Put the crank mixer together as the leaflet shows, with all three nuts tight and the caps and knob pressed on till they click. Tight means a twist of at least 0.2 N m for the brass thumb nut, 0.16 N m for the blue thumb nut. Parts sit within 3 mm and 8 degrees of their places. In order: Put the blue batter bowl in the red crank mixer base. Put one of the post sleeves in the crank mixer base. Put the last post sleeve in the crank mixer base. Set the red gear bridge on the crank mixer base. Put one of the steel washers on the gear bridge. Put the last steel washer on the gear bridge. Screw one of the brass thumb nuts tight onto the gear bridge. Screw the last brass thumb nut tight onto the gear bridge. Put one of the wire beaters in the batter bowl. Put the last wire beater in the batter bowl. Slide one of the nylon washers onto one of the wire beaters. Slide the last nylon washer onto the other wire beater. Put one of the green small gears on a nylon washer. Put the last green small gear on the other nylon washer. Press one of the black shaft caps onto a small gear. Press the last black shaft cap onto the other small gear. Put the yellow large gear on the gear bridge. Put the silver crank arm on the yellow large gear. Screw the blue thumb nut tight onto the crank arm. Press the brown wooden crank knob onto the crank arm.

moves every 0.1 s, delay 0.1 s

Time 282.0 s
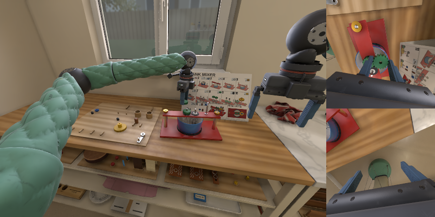C529 R579553329500600500592500462110e676520253 L532576409500600500544500590042e411537384

L530492477500484500500
L524496481500486499500e525495504
L517499486500490499500e518498503
L511500490500493499500
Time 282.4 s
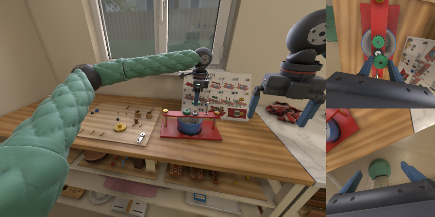C529 R579553329500600500592500462110e675520252 L544574401500600500523500597042e420534385

L505500494
hold
hold
hold
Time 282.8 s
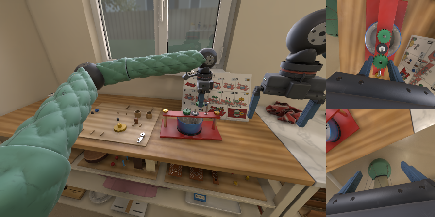C529 R579553329500600500592500462110e676520253 L546574399500600500519500598042e421534385

hold
hold
L497499500
hold
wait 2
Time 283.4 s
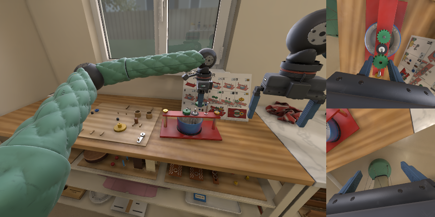C529 R579553329500600500592500462110e676520252 L546575399500600500519500598042e421534385

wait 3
L494502500
L490506501
L489508502
L491508501
L494508500
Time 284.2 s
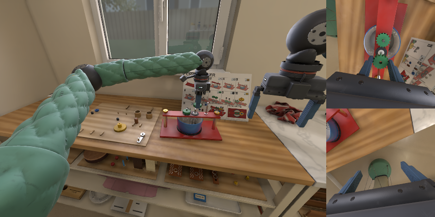C529 R579553329500600500592500462110e676520252 L543577400500600500519500598042e417536385

L496507500
L498504500
hold
hold
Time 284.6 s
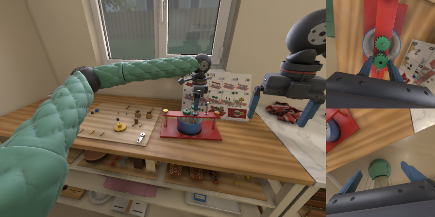C529 R579553329500600500592500462110e676520252 L541580400500600500519500598042e416538385

hold
L500500499
L500502499
L500503499
L499504499
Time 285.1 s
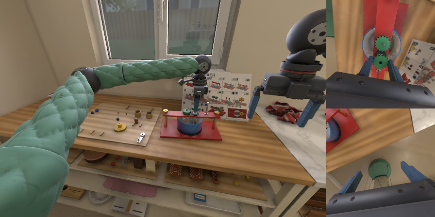C529 R579553329500600500592500462110e676520252 L542581400500600500519500598042e416538385

L499507499
L499511499
L499511499e505507502
L499508499e503503501
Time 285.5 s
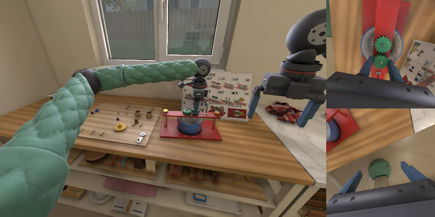C529 R579553329500600500592500462110e676520252 L542586400500600500519500598042e416540386

L499503499e503503501
hold
hold
L499499499500500500514
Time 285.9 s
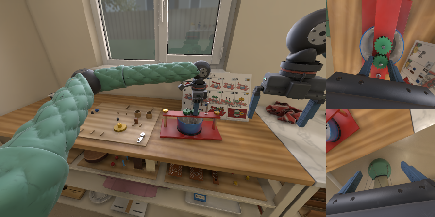C529 R579553329500600500592500462110e676520252 L542587400500600500519500598042e416540385

L499499499500500500509
hold
hold
hold
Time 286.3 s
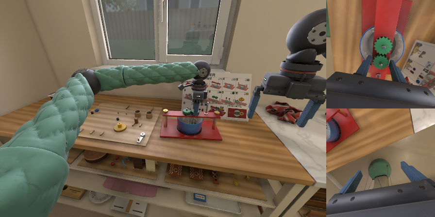C529 R579553329500600500592500462110e676520252 L542587400500600500519500598051e416540385

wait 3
L499491500
L497484500
L489482501500501500500
L479485503500502500500
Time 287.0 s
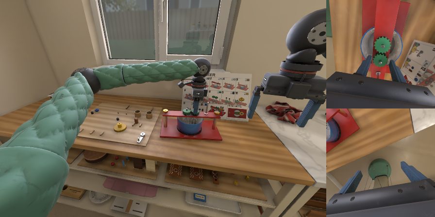C529 R579553329500600500592500462110e676520252 L540583400500600500520500598051e415539385

L466489506500504500500
L457494507500506500500e468504492
L449497509500507500500e461506489
L445498510500508500500e457507486
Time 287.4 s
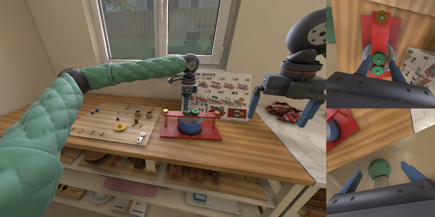C529 R579553329500600500592500462110e676520252 L524580403500600500527500596051e400539381

L442501511500508500500e456510484
L443503510500508500500e456510482
L443504510500507501500
L444505510500507501500
